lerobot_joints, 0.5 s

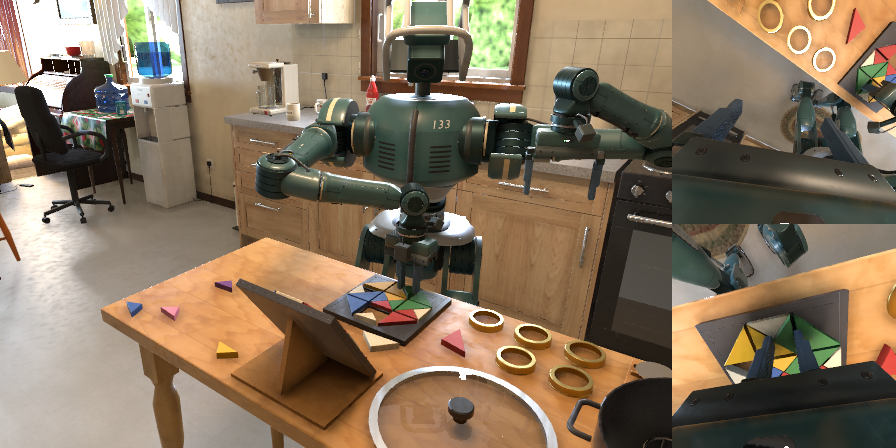R joints 84 9 -101 115 -101 82 -53, 287 30 38, 0 0 -100, 34 94 0, 28. L joints 114 84 -76 134 -60 114 -123, 255 318 282, 0 0 -100, 0 -100 0, 110. Torso joints 358. Base. Camera 1318 194 590, -89 -29 -36, -31 95 -1
{"right_j1.pos": 83.5, "right_j2.pos": 8.9, "right_j3.pos": -101.4, "right_j4.pos": 114.9, "right_j5.pos": -101.1, "right_j6.pos": 81.9, "right_j7.pos": -52.7, "right_grip.pos": 26, "left_j1.pos": 113.8, "left_j2.pos": 84.2, "left_j3.pos": -75.6, "left_j4.pos": 134.5, "left_j5.pos": -59.7, "left_j6.pos": 114.3, "left_j7.pos": -122.8, "left_grip.pos": 100, "t1.pos": 357.7, "forward.pos": 0.0, "left.pos": 0.0, "turn_left.pos": 0.0}

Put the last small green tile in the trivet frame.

{"right_j1.pos": 83.2, "right_j2.pos": 8.9, "right_j3.pos": -101.8, "right_j4.pos": 114.7, "right_j5.pos": -101.6, "right_j6.pos": 81.5, "right_j7.pos": -53.0, "right_grip.pos": 23, "left_j1.pos": 113.8, "left_j2.pos": 84.2, "left_j3.pos": -75.6, "left_j4.pos": 134.5, "left_j5.pos": -59.7, "left_j6.pos": 114.3, "left_j7.pos": -122.8, "left_grip.pos": 100, "t1.pos": 357.7, "forward.pos": 0.0, "left.pos": 0.0, "turn_left.pos": 0.0}
